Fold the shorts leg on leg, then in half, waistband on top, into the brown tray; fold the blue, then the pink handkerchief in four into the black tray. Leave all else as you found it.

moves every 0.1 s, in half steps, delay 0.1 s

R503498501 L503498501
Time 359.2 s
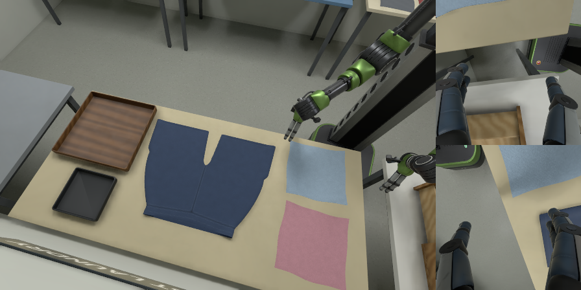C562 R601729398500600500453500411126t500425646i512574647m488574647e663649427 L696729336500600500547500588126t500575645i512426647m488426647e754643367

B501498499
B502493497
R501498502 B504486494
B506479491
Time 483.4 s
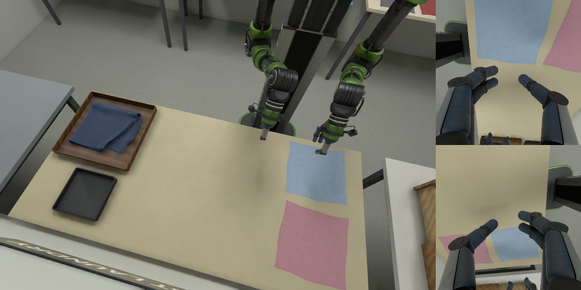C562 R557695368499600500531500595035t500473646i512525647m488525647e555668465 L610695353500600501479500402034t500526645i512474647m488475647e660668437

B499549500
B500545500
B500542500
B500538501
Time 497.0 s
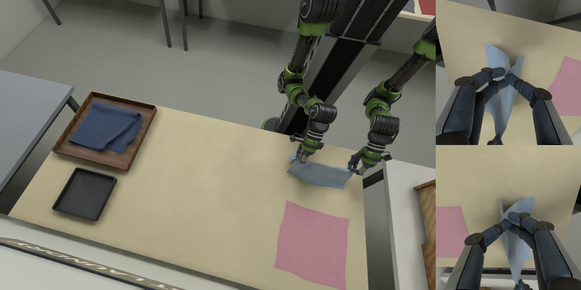C562 R600724354498600492527508596000t500497644i512508647m488507646e599711451 L656724341498600492482491402000t500504645i512486644m488494647e705711425

R491446472491502504500 L495446467491500501500
R487452458491502504500 L491452453491502501500
R484456446489502502500 L488456441491502501500
R481466438 L485466433491502501500
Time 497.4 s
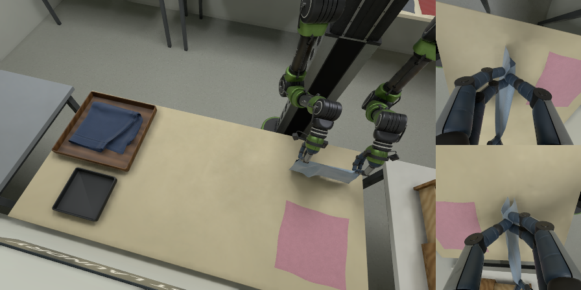C562 R599715348497599487528514595000t500497644i512508647m488506646e600711445 L655716335497599487482487403000t500504645i512486644m488494647e701711420

R479474435494500502500 L485474431492500503500
R479482435494500502500 L485484433494500502500
R480488437494500502500 L486490435494500502500
R481492438 L486494435
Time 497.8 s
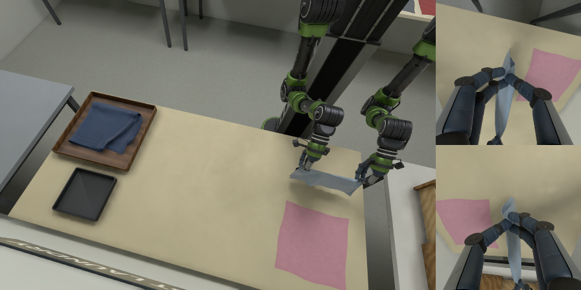C562 R596712337496599483528517594000t500497644i512508647m488506646e600709435 L652712324495599484482483403000t500504645i512487644m488494647e696709411

R481494438495502503500 L486494435496500501500
R481496438 L486496435496500501500
R480496437495502503500 L486496435496500501500
R480496437496500501500 L486496435494500502500
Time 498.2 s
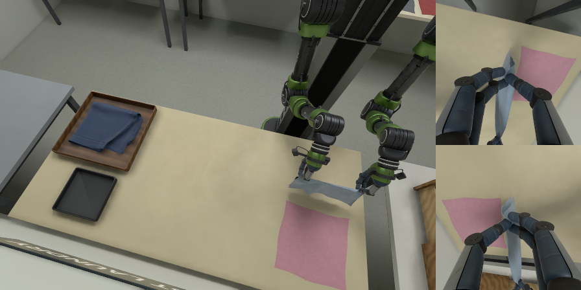C562 R593711327495598482529519594000t500497644i512508647m488506646e600707427 L649711313495598482481481404000t500504645i512487644m488494647e692707404

R480496437496500501500 L486496435
R479494435496500501500 L485498433496500501500
R479496435 L485496433496500501500
R479496435497500502500 L484496432
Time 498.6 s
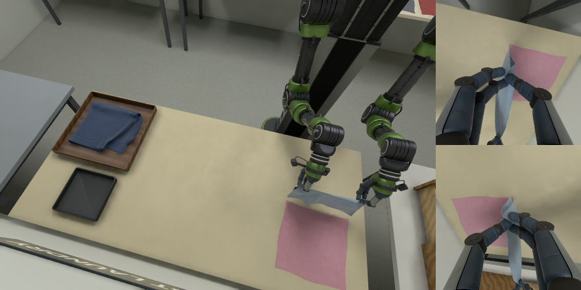C562 R590711316495598480528521594000t500497644i512508647m488506646e599704419 L646711302494598480481479404000t500504645i512487644m488494647e689705397

R479496435497500502500 L485498433496500501500
R479496435 L484498432
R478496433496502501500 L485498431
R478496433 L484496429497500499500
